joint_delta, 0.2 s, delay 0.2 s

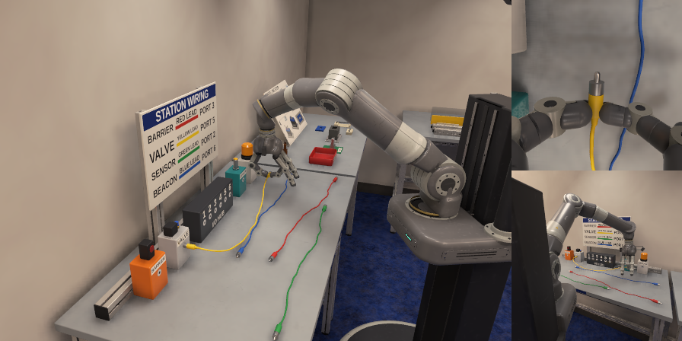R joints 2 49 -58 90 17 75 113, 499 -409 66, -7 -9 -99, -93 36 4, 5, tips 0 -16 156, 30 101 174, 0 12 159, -30 99 175. Torso joints 695. Base. Camera 694 1021 699, -9 -92 -39, -100 10 1

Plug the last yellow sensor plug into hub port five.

R457494530450351593385495t500514492i500496501m500478486r500498501 B500500500
